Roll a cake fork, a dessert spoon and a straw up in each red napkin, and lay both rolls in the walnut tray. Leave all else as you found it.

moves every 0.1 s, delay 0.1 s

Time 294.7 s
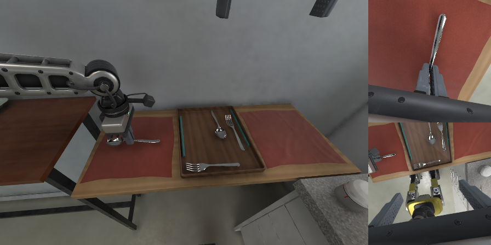C545 R525506302500600500600500509110e587486288 L455592319500600500508500400005e396518284 E495545

L499510500500500500500
hold
hold
hold
L501501500
L501503499
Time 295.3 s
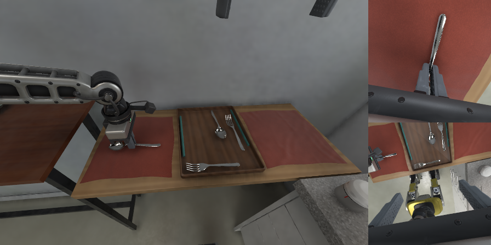C545 R525506302500600500600500509110e587486288 L455596319500600500508500400005e396519284 E495545

hold
L500501500500500500515
hold
hold
hold
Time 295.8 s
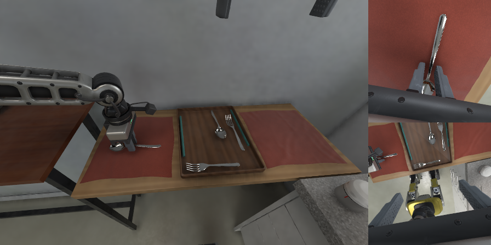C545 R525506302500600500600500509110e587486288 L455597319500600500508500400020e396519285 E495545

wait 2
L501493500
L501484500
L502477499
L503474498
L507480497e503487499
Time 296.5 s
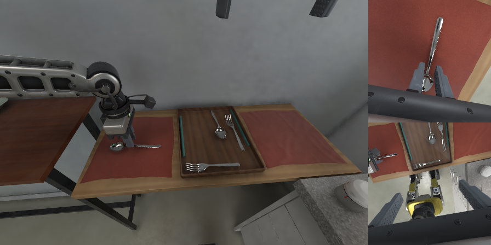C545 R525506302500600500600500509110e587486288 L456588318500600500508500400020e395516283 E495545

L512489494
L520495492
L528497491
L536498488
L541499485
